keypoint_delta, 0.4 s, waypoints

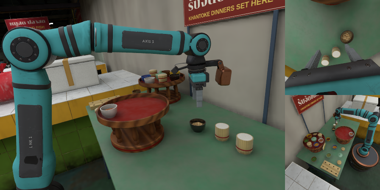R 194 274 665, 0 100 0, 10 0 99, 78. Base. Camera 465, -4 31 95, 99 13 0

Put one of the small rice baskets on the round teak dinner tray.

R599588489501499499501499499 B500500500
